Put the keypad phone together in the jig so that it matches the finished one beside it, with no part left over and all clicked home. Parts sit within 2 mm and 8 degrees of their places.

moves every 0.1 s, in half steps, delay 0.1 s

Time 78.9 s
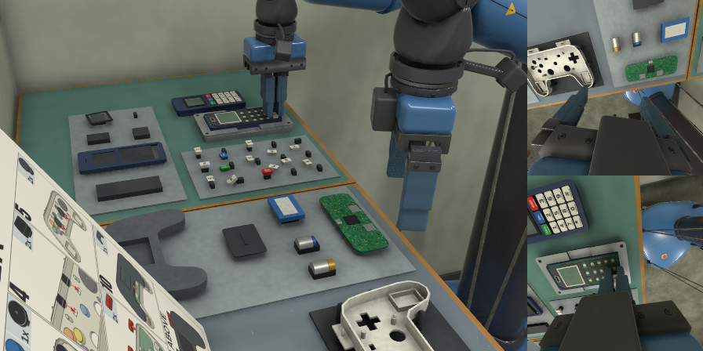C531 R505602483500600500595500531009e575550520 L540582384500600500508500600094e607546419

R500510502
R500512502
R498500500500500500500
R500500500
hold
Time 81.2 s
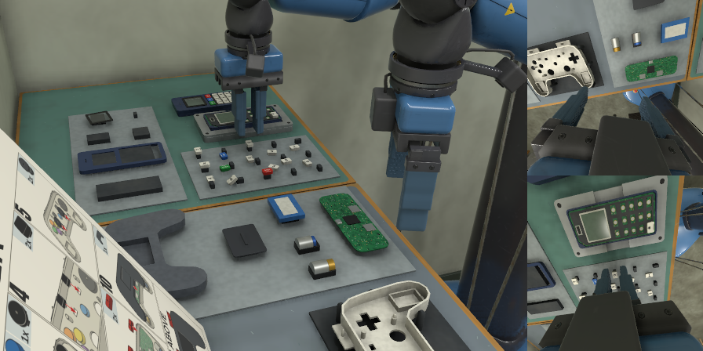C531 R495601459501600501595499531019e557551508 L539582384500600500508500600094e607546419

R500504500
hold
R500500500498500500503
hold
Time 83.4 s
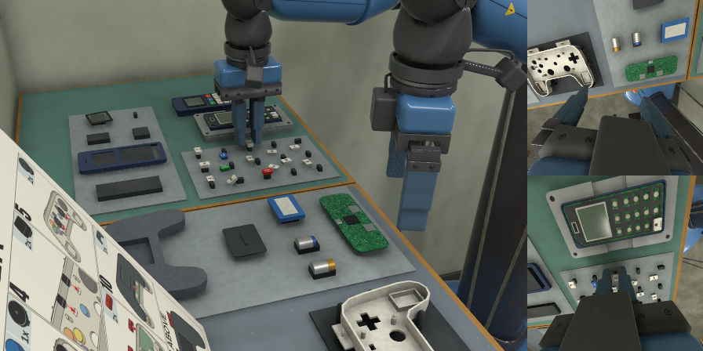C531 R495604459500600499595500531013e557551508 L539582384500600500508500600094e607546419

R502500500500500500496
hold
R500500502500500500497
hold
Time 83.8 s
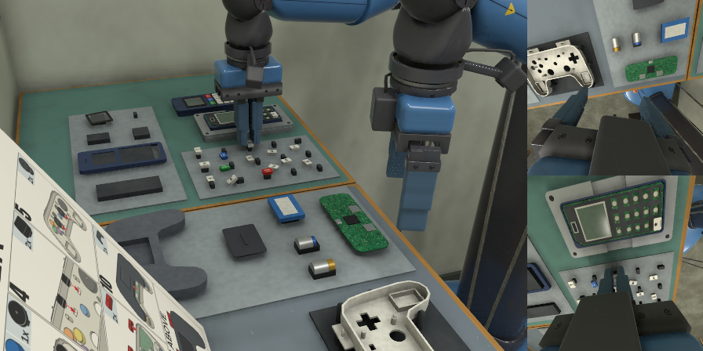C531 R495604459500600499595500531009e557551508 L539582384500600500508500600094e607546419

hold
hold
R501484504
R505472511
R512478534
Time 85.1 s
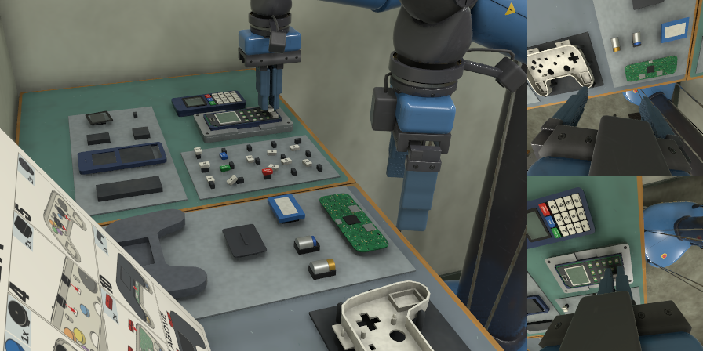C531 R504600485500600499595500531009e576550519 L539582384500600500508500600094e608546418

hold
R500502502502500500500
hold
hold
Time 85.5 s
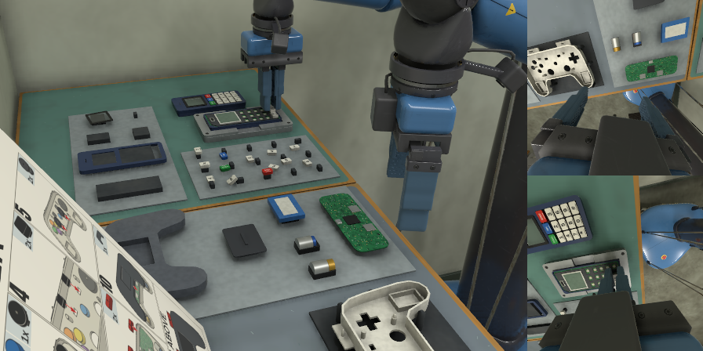C531 R504601486500600500595500531009e576550519 L539582384500600500508500600094e608546418

hold
hold
hold
R500502500
hold
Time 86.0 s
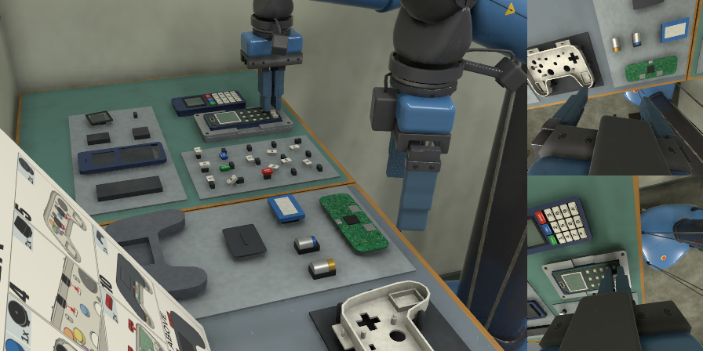C531 R504601486500600500595500531009e576550519 L539582384500600500508500600094e607546419

hold
R500502500
hold
hold
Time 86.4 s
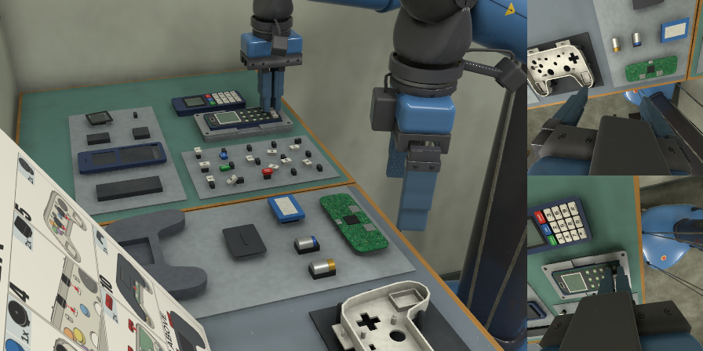C531 R504602486500600500595500531009e576550519 L539582384500600500508500600094e607546419

R500500500
R498502500
hold
R500500500
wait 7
R500502500
hold
hold
R498502500
hold
hold
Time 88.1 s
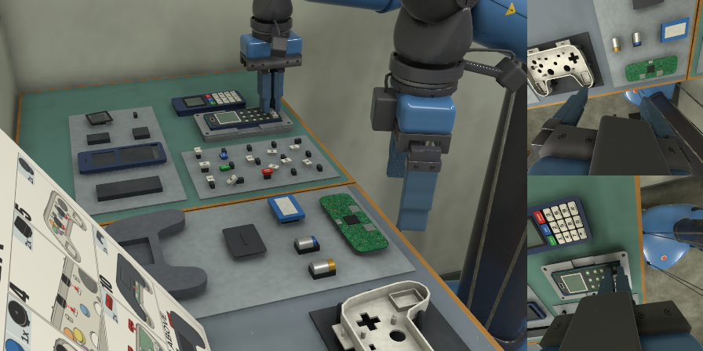C531 R503602486500600500595500531009e576550519 L540582384500600500508500600094e608546418

hold
hold
hold
R498504500
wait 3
R500506500
hold
R500508502
hold
R500510502
R500512502
R498500500
hold
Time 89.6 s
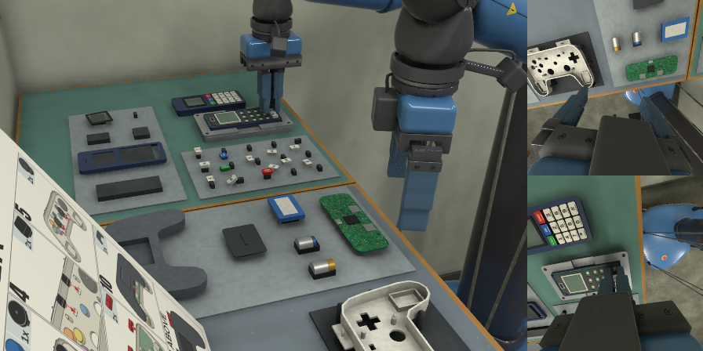C531 R504602487500600500595500531009e576550519 L540582384500600500508500600094e608546418

R498500500
hold
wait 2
R498500500500500500505
hold
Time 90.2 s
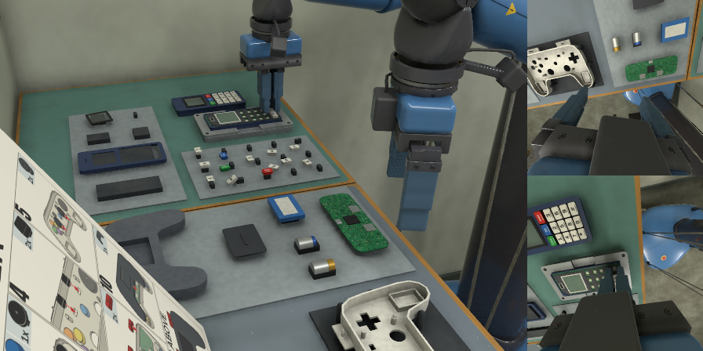C531 R504602487501600500595499531009e576550519 L540582384500600500508500600094e608546418

hold
R500500500500500502500
hold
hold
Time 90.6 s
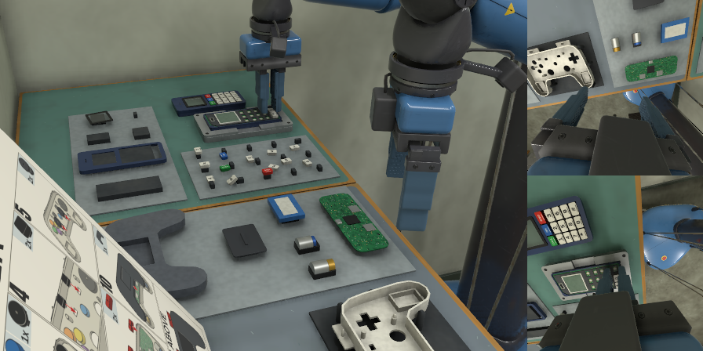C531 R503602487500600500595500531014e576550519 L539582384500600500508500600094e607546418

R500494500
R497484495
R493478487500494500504
R489486476500482500500
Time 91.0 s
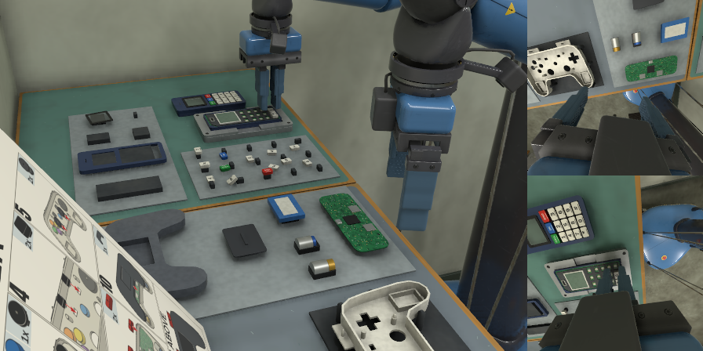C531 R503599485500600500595500533014e574550519 L539582384500600500508500600094e607546418

R485496470500472500500
R483500469500468498500
R483500469500466500500
R484500467500466500500
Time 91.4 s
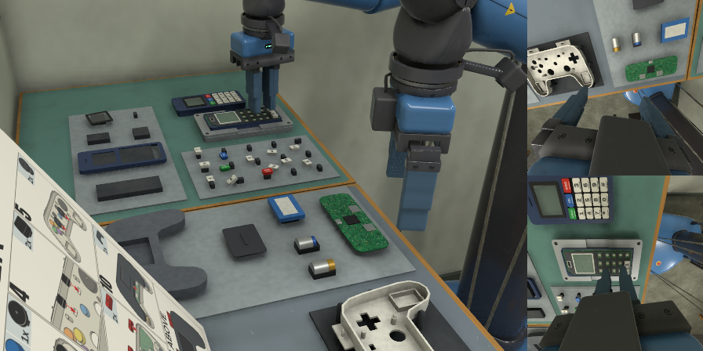C531 R499599478500600500584500554018e568551516 L539582384500600500508500600094e607546419

R484500467500466500500
R483498469500466500500
R485500469500468500503
R484500467498468500500
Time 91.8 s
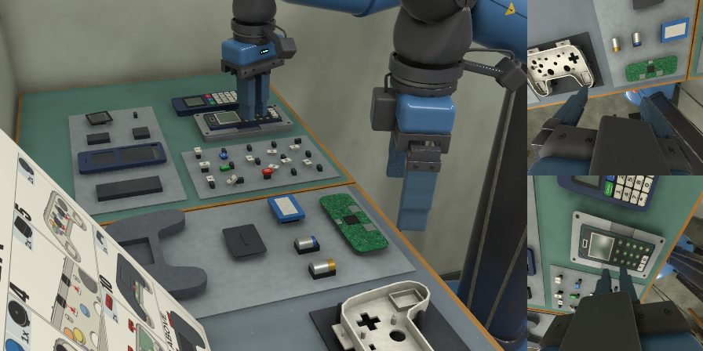C531 R496599471500600500567500574018e562551513 L539582384500600500508500600094e607546419

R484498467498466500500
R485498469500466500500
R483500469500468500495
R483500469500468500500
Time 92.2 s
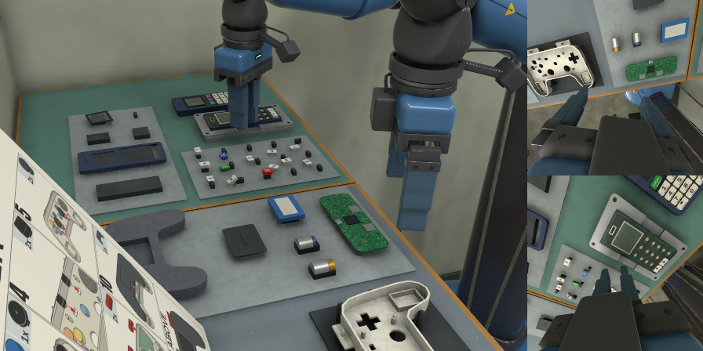C531 R492599464500600500546500589021e557551509 L539582384500600500508500600094e607546419

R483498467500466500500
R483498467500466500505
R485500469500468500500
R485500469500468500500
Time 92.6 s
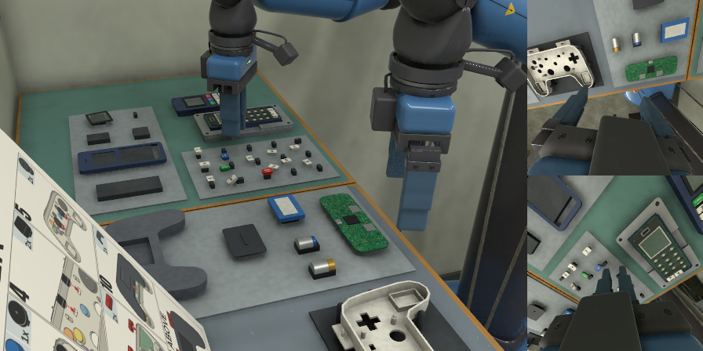C531 R488599456500600501521499598016e551549504 L539582384500600500508500600094e607546419

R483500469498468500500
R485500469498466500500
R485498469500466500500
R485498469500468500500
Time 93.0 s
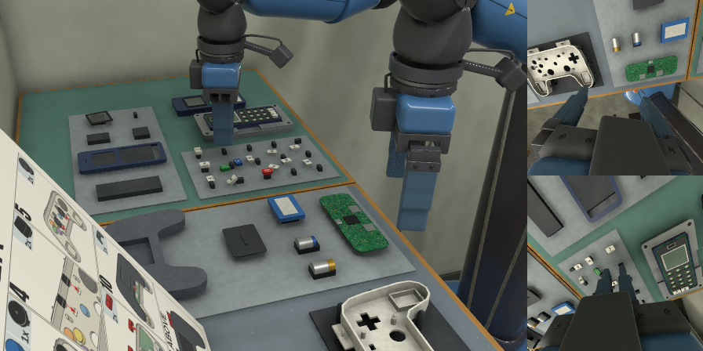C531 R484599449500600500495500600016e546548499 L539582384500600500508500600094e607546419

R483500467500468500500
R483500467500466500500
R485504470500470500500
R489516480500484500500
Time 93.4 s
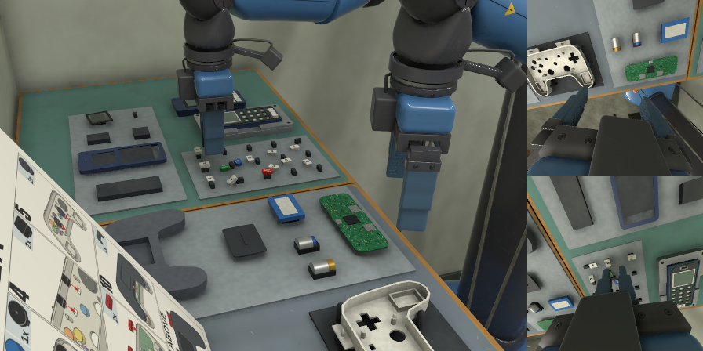C531 R481600442500600501471500596016e541546494 L539582384500600500508500600094e607546419

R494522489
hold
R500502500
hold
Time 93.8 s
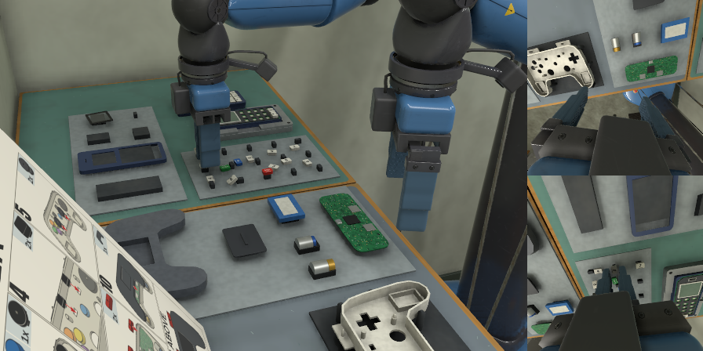C531 R480603440500600501469500595016e540545493 L539582384500600500508500600094e607546419

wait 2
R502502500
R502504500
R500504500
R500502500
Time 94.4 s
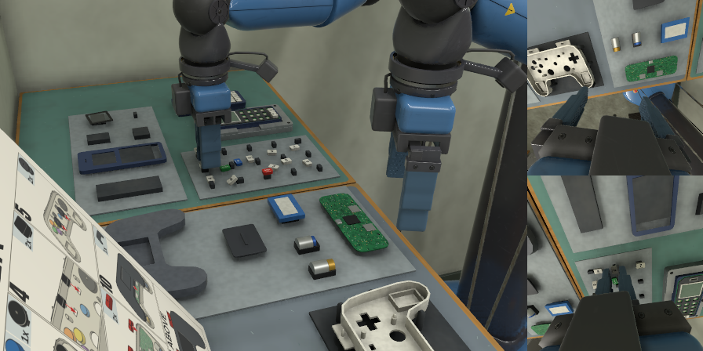C531 R480603440500600501469500595016e540545493 L539582384500600500508500600094e608546418

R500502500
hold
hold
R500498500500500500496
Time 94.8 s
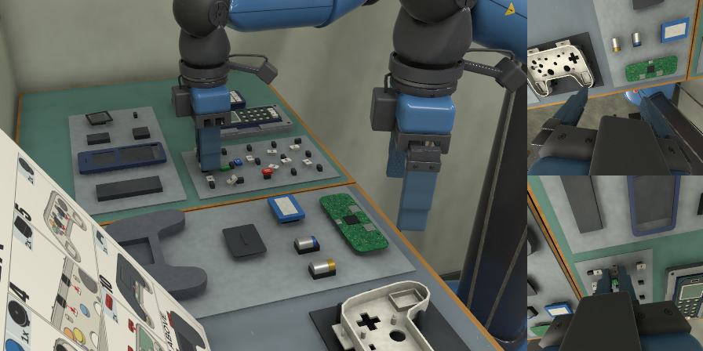C531 R480604440500600501469500595016e540545493 L539582384500600500508500600094e608546418

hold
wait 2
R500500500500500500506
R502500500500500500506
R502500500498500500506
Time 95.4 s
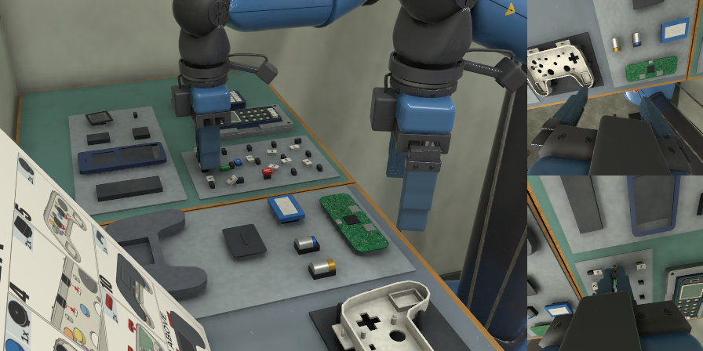C531 R480604440500600501469500595009e540545493 L539582384500600500508500600094e607546419

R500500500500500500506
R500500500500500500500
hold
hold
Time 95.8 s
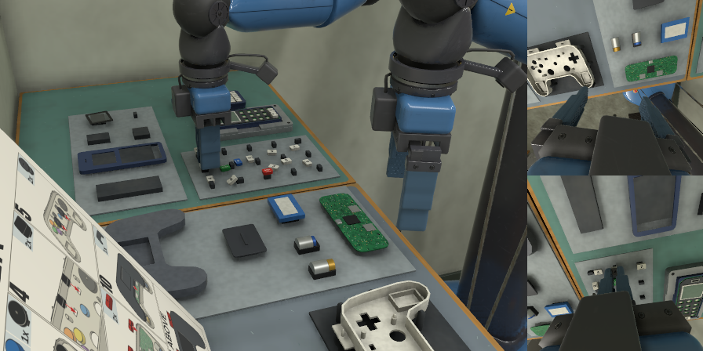C531 R480604440500600500469500595009e540545493 L539582384500600500508500600094e607546419

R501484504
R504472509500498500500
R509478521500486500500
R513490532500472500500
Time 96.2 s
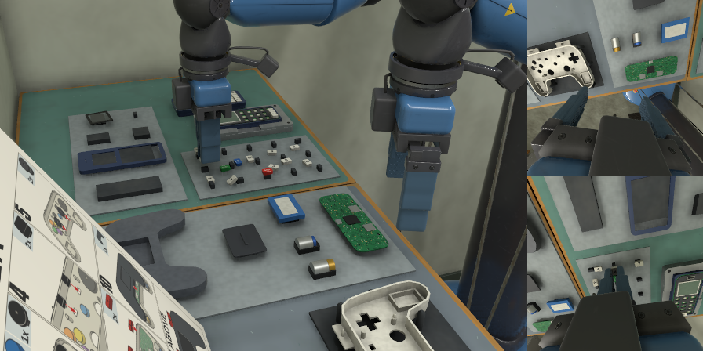C531 R481600442500600500467500594009e542546495 L539582384500600500508500600094e607546418

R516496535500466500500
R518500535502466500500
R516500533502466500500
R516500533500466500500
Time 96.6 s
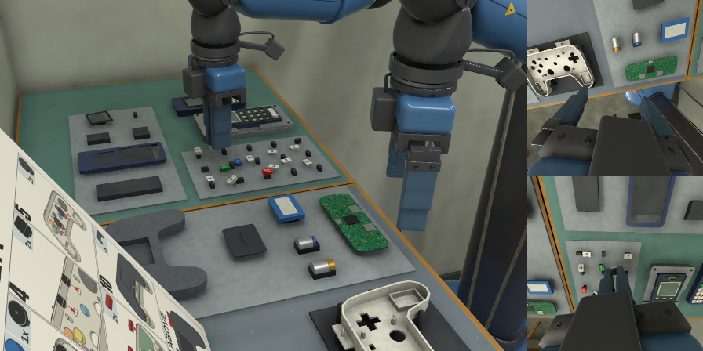C531 R484599449500600500444500583009e547548500 L539582384500600500508500600094e608546418

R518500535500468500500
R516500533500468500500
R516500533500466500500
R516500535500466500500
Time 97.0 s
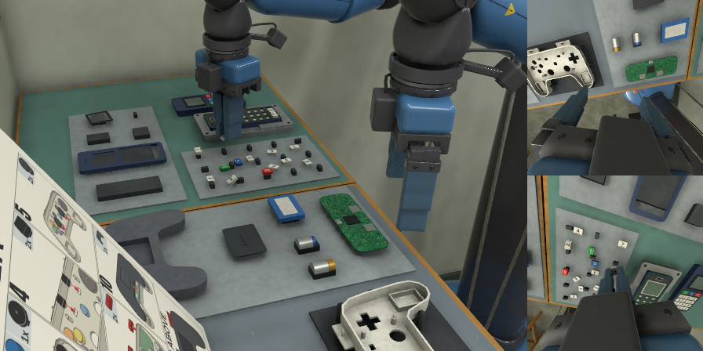C531 R488599457500600500425500566009e552550505 L539582384500600500508500600094e607546418

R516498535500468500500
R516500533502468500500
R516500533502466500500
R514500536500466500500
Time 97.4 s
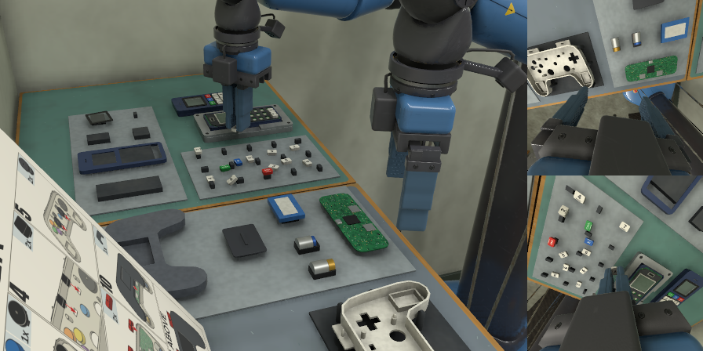C531 R491599465500600500410500544009e557551510 L539582384500600500508500600094e608546418

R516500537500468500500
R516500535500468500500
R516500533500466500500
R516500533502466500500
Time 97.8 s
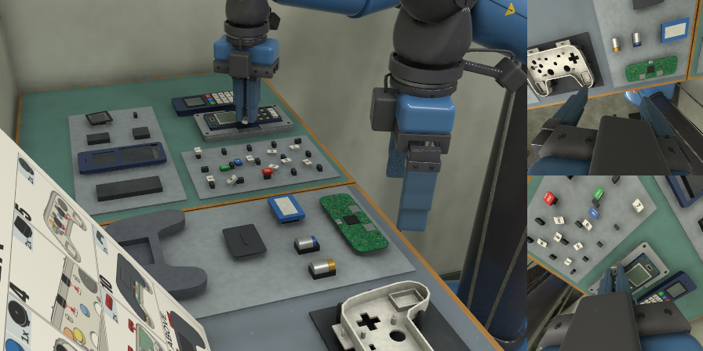C531 R494599473500600500402500519009e563551514 L539582384500600500508500600094e607546418

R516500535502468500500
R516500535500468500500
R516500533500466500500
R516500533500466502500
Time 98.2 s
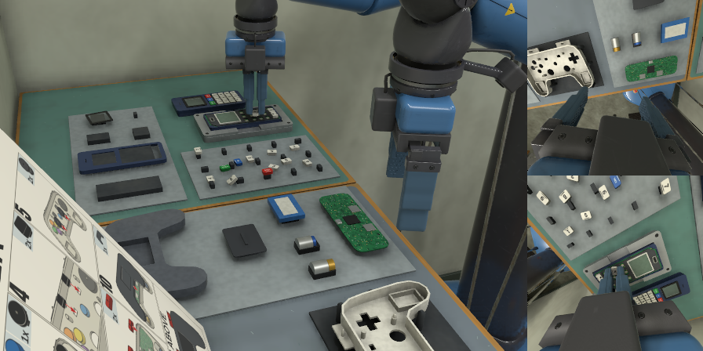C531 R498599480500600500400500493009e569551517 L539582384500600500508500600094e607546418

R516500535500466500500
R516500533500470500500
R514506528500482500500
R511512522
